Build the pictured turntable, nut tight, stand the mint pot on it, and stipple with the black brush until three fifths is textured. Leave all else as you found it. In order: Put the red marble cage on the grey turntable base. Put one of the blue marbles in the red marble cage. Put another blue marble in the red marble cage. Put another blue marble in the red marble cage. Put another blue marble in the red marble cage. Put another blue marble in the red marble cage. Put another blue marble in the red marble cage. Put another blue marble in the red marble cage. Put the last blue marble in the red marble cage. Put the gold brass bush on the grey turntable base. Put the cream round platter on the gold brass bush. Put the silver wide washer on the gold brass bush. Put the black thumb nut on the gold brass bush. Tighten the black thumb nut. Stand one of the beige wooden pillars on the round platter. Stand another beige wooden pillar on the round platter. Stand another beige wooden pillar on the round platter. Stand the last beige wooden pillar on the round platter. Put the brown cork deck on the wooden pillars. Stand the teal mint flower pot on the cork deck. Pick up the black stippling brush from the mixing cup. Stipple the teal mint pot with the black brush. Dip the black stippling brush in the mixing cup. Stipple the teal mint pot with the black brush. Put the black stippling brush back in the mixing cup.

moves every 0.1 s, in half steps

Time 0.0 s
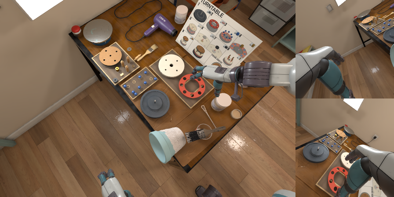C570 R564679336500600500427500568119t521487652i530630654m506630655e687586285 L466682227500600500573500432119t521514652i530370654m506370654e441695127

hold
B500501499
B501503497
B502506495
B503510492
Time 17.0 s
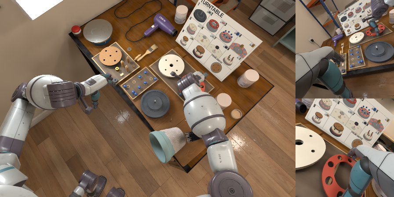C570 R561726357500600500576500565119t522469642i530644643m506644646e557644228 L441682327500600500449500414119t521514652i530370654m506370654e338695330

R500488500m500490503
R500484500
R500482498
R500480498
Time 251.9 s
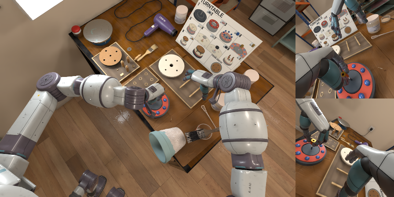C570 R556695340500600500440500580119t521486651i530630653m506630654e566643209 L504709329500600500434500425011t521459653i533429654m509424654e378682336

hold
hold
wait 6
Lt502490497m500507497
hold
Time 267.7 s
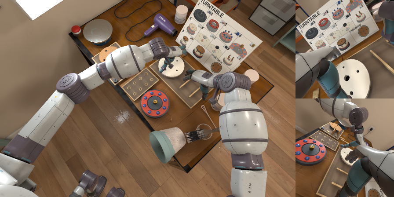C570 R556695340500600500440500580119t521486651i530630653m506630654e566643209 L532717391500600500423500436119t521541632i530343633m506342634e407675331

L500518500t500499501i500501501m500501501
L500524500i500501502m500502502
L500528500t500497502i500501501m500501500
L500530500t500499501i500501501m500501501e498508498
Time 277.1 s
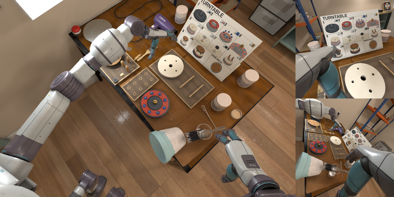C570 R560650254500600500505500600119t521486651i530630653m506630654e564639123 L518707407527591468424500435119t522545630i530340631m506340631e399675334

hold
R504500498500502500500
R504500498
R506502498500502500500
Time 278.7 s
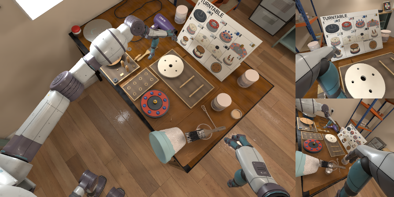C570 R567651250499600501514499599119t521486651i530630653m506630654e563641119 L518707407527591468424500435119t522545630i530340630m506340631e399674333

R516502492500506500500
R516504492500506500500
R518504492502508502500
R518506490502508502500
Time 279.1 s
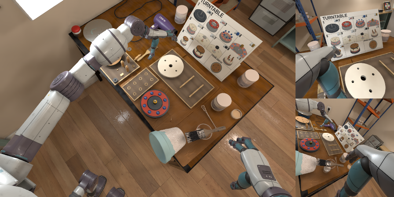C570 R570652248499600502519498598119t521486651i530630653m506630654e562643117 L518707407527591468424500435119t522545630i530340631m506340631e399674333

R518506490502506502500
R518506490502506502500
R518506490502508502500
R518506490502508502500
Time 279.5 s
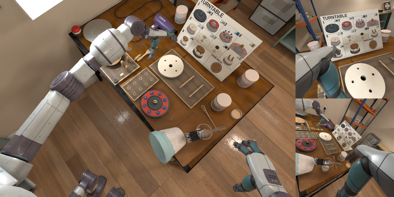C570 R574653246497600504524497597119t521486651i530630653m506630654e561645115 L518707407527591468424500435119t522545630i530340630m506340631e399674333

R518508492502508502500
R518510492502508502500
R518510492502506502500e496514492
R516510494502506502500e496514490
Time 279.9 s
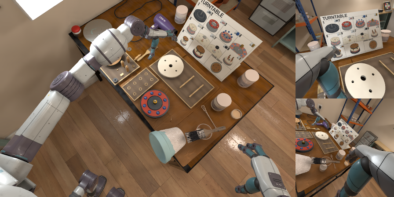C570 R577655245496600505529496596119t521486651i530630653m506630654e560647113 L518707407527591468424500435119t522545630i530340631m506340631e399674333

R516510496504506504500e496512492
R516510496504508504500e494510490
R516514496502508504500e500530500 Le500502498
R514514498502506504500
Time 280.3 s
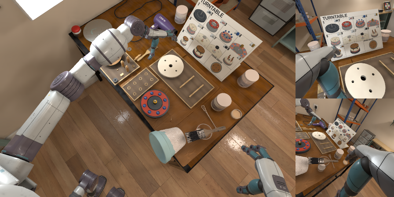C570 R580657243494599508534495594119t521486651i530630653m506630654e559649111 L518707407527591468424500435119t522545630i530340631m506340631e399675334

R516516502504506504500
R518524504504508506500e504546508 Le500500498
R520526508504508508500
R518528512506508508500e504550514
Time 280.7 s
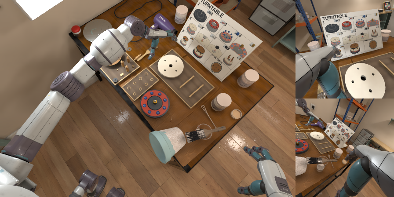C570 R582658243493599509536494593119t521486651i530630653m506630654e559652111 L518707407527591468424500435119t522545630i530340630m506340631e399675333

R516532516506508508500
R514532520506508508500e506552518
R513536522506508508500e506550520
R509526524504506508500e506542520
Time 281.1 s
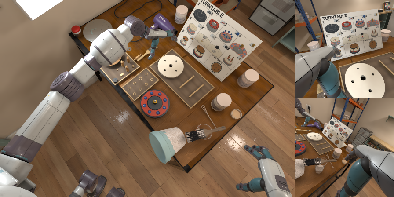C570 R585663245489599513541493591119t521486651i530630653m506630654e560659113 L518707407527591468424500435119t522545630i530340631m506340631e399675333

R507516522504504504500e506528518
R500514518504502504500e504524516 Le496496502
R500516520504502504500e504526518
R501510526504502504500e507522522
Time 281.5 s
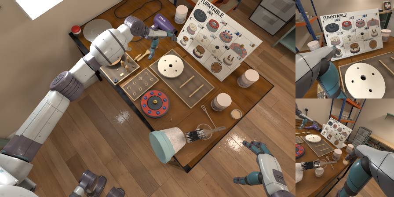C570 R585666250485598516543492590119t521486651i530630653m506630654e561664117 L518707407527591468424500435119t522545630i530340630m506340631e399674334

R499514528e509522524
R495514530502502504500e509522524
R495508532e509518526
R493508532504500502500
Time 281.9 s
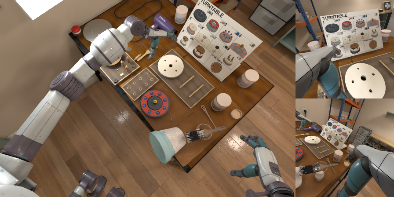C570 R585668256483597517545492589119t521486651i530630653m506630654e563668122 L518707407527591468424500435119t522545630i530340630m506340631e399674334

R493508534504498502500
R491508536e509512528
R489504538502500502500e511506530
R487502540502500502500e509504530
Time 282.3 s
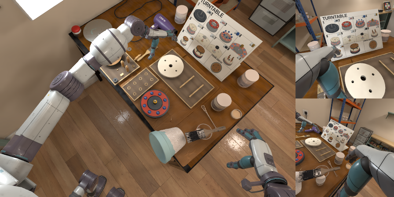C570 R583670263482597519544491589119t521486651i530630653m506630654e565670128 L518707407527591468424500435119t522545630i530340630m506340631e399674334

R487502540502498502500e509504532
R485500540e511500532
R483502540502498500500e511500532
R481498544e511498534
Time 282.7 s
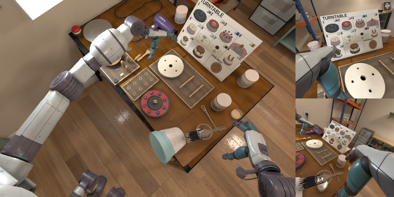C570 R580670271481596519543491590119t521486651i530630653m506630654e567671135 L518708407527591468424499435119t522545630i530340630m506340631e399675334

R481496546502498500500e509494534
R477498545502498502500e511494536
R477498545502498502500e509492536
R473500547502496504500e509492538
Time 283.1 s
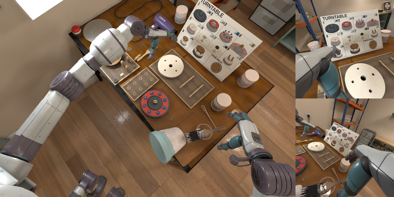C570 R575670280480596519542491590119t521486651i530630653m506630654e569670143 L518708407527591468424499435119t522545630i530340630m506340631e399675334

R473496549e509486538
R471498547500498504500e511486540
R469496547498498504500e509484540
R467496547498498504500e507482540
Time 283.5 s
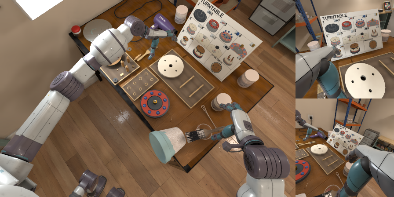C570 R569669290476595519540492591119t521486651i530630653m506630654e571667151 L518707407527591468424499435119t522545630i530340630m506340631e399675334

R469496545500498504500e507478538
R469498543e507480536
R471494541498500502500e507476536
R471492541498500502500e505472536
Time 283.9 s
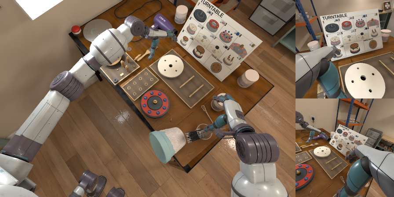C570 R564669298474595518539493592119t521486651i530630653m506630654e572663159 L518707407527591468424500435119t522545630i530340630m506340631e399674334

R471492537e505472534
R473492535498500500500e503472532
R475494533e503470532
R475492533498500500500e503466530
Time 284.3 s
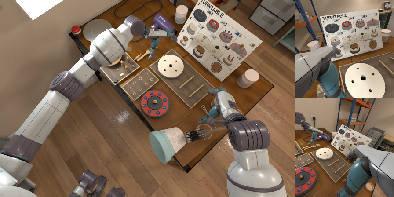C570 R558667306474595516539496592119t521486651i530630653m506630654e573657166 L518707407527591468424500435119t522545630i530340630m506340631e399674333

R477494529496500500500e503468528
R479490529e501466528
R481490526498500498500e499466526
R483490522498502498500e499466522
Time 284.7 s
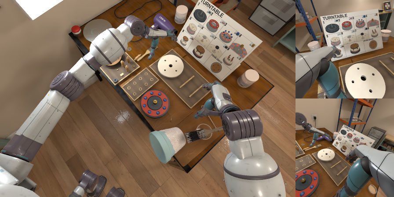C570 R553665312474596513539498592119t521486651i530630653m506630654e573650172 L518707407527591468424500435119t522545630i530340630m506340631e399674334

R485490522498502498500e499466522
R486492520498502496500e498468520
R488492520498502496500e498466516
R488490516498502496500e496466520
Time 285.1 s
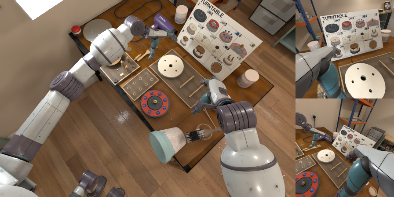C570 R551664316476596512540499591119t521486651i530630653m506630654e573643176 L518707407527591468424500435119t522545630i530340630m506340631e399674334

R490490514496502496500e496468516
R492488514e496468514
R494494510498504498500e496470512
R498494512498504496500e496472510
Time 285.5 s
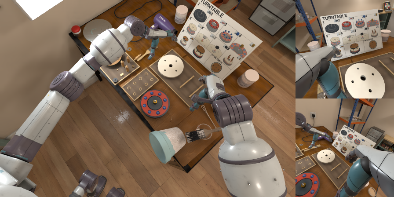C570 R549662318478597510542500591119t521486651i530630653m506630654e572637179 L518708407527591468424499435119t522545630i530340630m506340631e399675334

R498490512
R496492508498502496500e494474508
R498494506498504498500
R498492508498504496500e494468506
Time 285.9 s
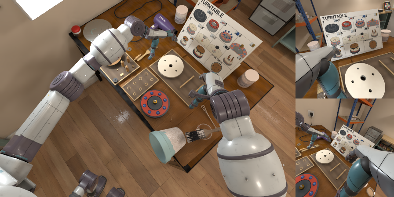C570 R549661320480598509543500590119t521486651i530630653m506630654e571632181 L518707407527591468424500435119t522545630i530340630m506340631e399674333

R500494506
R500490506500502496500e496478504
R500492504
R500494504498502498500e496480504
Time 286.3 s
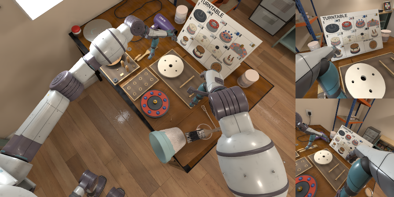C570 R549659322483598509545500589119t521486651i530630653m506630654e571628182 L518707407527591468424500435119t522545630i530340630m506340631e399673333

R500500502498502498500
R502496504e496482502
R502496502500502498500
R502494502
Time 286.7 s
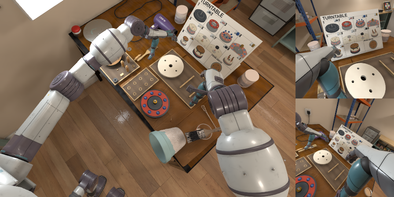C570 R549658322484598508546500589119t521486651i530630653m506630654e570625183 L518707407527591468424500435119t522545630i530340630m506340631e399674333

hold
hold
Re498492500
hold
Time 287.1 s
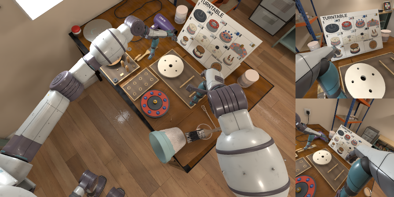C570 R549658323484598508547500588119t521486651i530630653m506630654e570624183 L518707407527591468424500435119t522545630i530340630m506340631e399674333

R500498500
hold
hold
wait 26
Ri499500500m500494501
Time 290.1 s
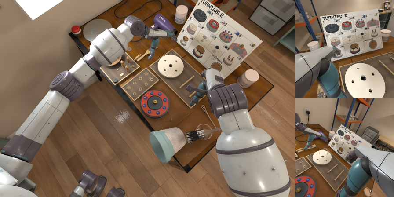C570 R549658323484598508547500588119t521486651i530630653m506630654e570624183 L518707407527591468424500435119t522545630i530340630m506340631e399674333

Ri496500500m500466495
Ri494500500m501435471
Ri493499500m502436449
Rm502460446
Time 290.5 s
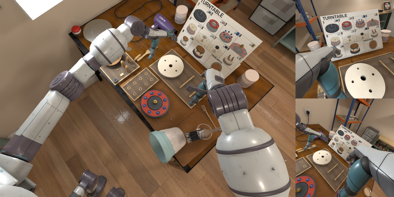C570 R549658323484598508547500588093t521486651i524630653m507569628e570624183 L518707407527591468424500435119t522545630i530340630m506340631e399674333

Rm501486466
Rm501496486
Rm500499496
hold
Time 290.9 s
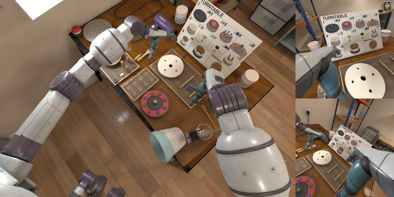C570 R549658323484598508547500588085t521486651i522627654m508555594e570624183 L518707407527591468424500435119t522545630i530340630m506340631e399674333

Rm500500499 Lt500499501i499502502m500503502
Lt500492508i496509510m500529509
Lt501483516i494520518m501577498
Lt498474519i493527519m502594471
Lt501477514i495521513m503572457
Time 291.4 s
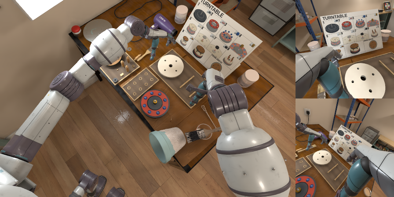C570 R549658323484598508547500588085t521486651i522627654m508554593e570624183 L518707407527591468424500435119t522529645i524357647m506412631e399674333

Lt501485507i497514506
Lt501493503m501509484
Lm500503493
Lm500502495
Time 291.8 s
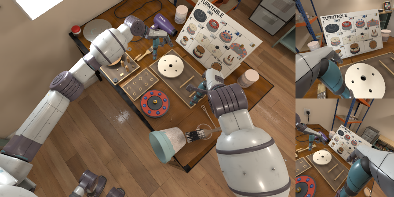C570 R549658323484598508547500588085t521486651i522627654m508554593e570624183 L518707407527591468424500435085t522515652i521374654m508444597e399674333

R500502502500502500500 L500502500
R498508510500504500500 L500506498
R496516520502504502500 L500512498
R497524532502506504500 L502518496
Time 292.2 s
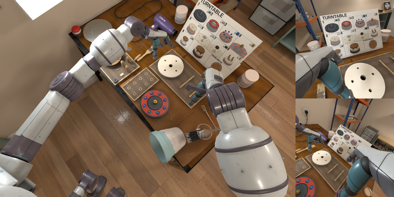C570 R549659324484598509548500588085t521486651i522627654m508554593e570624184 L518708406527591468424500435083t522514652i521375654m508446593e399675333

R497530542504510506500 L502526494
R493538554506512506500 L504532492
R491548560506514506500e493512546 L502534494
R490556566506516508500 L504528494
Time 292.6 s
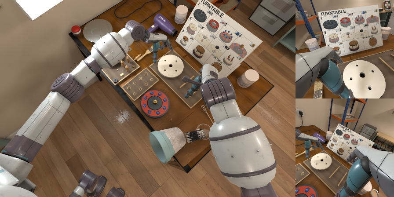C570 R548666335480597513555500584085t521486651i522627654m508554593e569627192 L519714405527591468424500435083t522514652i521375654m508446593e398678333

R492558568508516508500 L502522496
R494556570510516508500 L500514496
R492554570508516508500e487522556 L500510496
R492554570508518510500 L500504498
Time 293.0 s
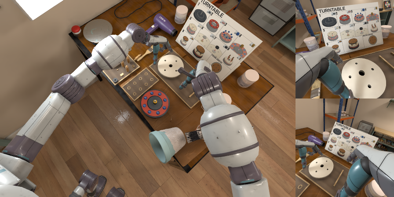C570 R546678349476595520564499577085t521486651i522627654m508554593e566631204 L519717404527591468424500435083t522514652i521375654m508446593e398681332

R490554572508518508500
R492556572510516508500e481526558
R490558570508516508500
R492564562508514506500
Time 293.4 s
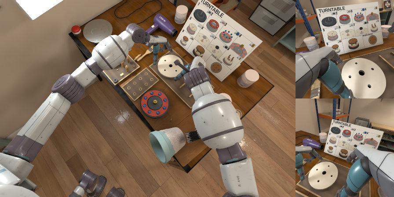C570 R544687362473593527571500570085t521486651i522627654m508554593e563636216 L519717404527591468424500435083t522514652i521375654m508446593e398681332

R489572554506512504500
R493578544e483538540
R495580534504504502500
R499576526
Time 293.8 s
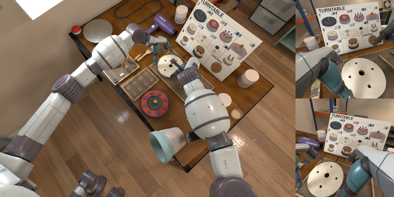C570 R543702372473591531576500565085t521486651i522627654m508554593e559644225 L519717404527591468424500435083t522514652i521375654m508446593e398681333

R502568518e490532518
R502554514
R500538512
R498528508
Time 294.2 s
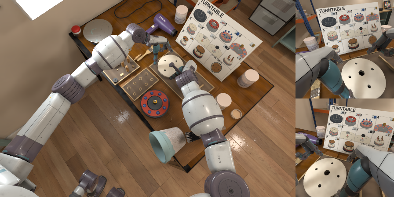C570 R543715376472591532576500565085t521486651i522627654m508554593e557650228 L519717404527591468424500435083t522514652i521375654m508446593e398681332

R500514504
R500506500
R500502500
hold
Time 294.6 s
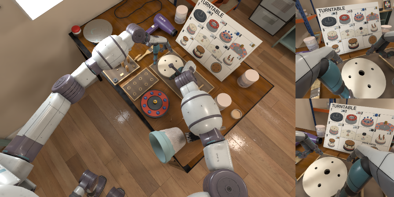C570 R543717377472591532576500565085t521486651i522627654m508554593e557651229 L519717404527591468424500435083t522514652i521375654m508446593e398681332

hold
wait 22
R500504500 L500502500
R500508500 L500506500
R500512500 L500510502
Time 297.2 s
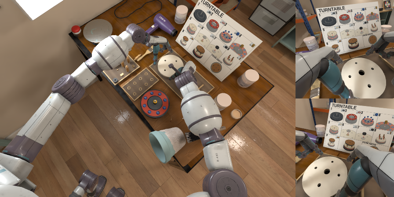C570 R543718377473591532576500565085t521486651i522627654m508554593e557652229 L519718404527591468424500435083t522514652i521375654m508446593e398681332

R498514500 L502514502
R498518500 L502516500
R498520500 L500520500
R500520500 L500520500
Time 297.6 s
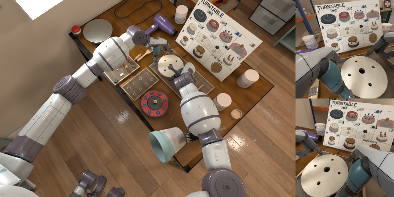C570 R542722377472590532576500565085t521486651i522627654m508554593e557654229 L519722404527591468424500435083t522514652i521375654m508446593e398682332

R498520500e496502504 L500520502
R498518500 L500516500
R498514502 L500514500
R500512500 L500514498
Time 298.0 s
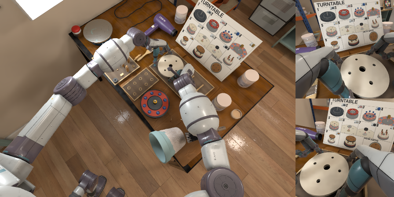C570 R542725377472591532576500565085t521486651i522627654m508554593e556654230 L519724404527591468424500435083t522514652i521375654m508446593e399683331

hold
R502502500 L500502500
hold
L500500500
hold
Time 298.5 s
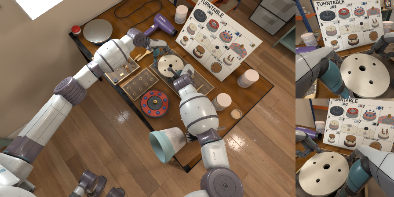C570 R542726377472590532576500565085t521486651i522627654m508554593e556655230 L519725404527591468424500435083t522514652i521375654m508446593e399683331

hold
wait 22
Rt500510502i499496501 Lt500495501i500504500
Rt500514502i499493501 Lt500492501i500507500
Rt500516502i499490501 Lt500489501i500509500
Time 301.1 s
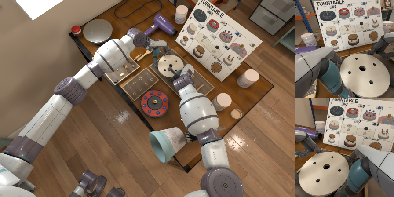C570 R542726377472590532576500565074t521493653i521622655m508554593e556655230 L519725404527591468424500435076t522509653i521380656m508446593e399683331

Rt500513500i500491499 Lt500489501i500501500
Rt501500500i500504499 Li500494499
Rt502502501i501503499m500500498 Lt501499501i501504501
Rt501505501i501498501m500499496 Lt502497501i501512501m500500496
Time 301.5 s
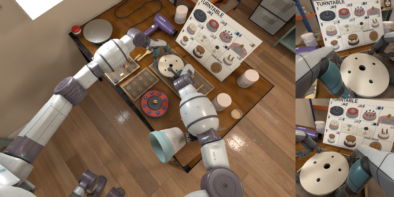C570 R542726377472591532576500565066t521500653i521619655m508554593e556655230 L519725404527591468424500435068t521501654i521379655m508446593e399683331

Rt500513501i501488502 Lt501492502i501515502
Ri501490501m500500496 Lt500489501i501510501m500500496
Rt502512501m500500496 Lt500489501m500500496
Ri501495500m500500496 Lm500500496
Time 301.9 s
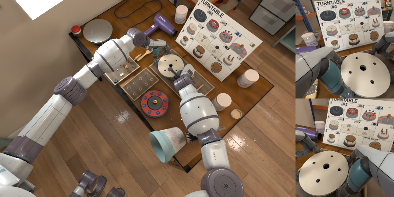C570 R543725377472591532576500565057t519505654i521612656m508554587e556655230 L519725405527591468424500435058t519496654i521388656m508446587e399683331

Rt503510500m500500496 Lt503493500i501507500m500500496
Ri501495500m500500496 Lm500500496
Rm500500496 Lt503493500i501507500m500500496
R496502506t503509500i501493500m501500496 L506500494t503492500i501508500m500500496
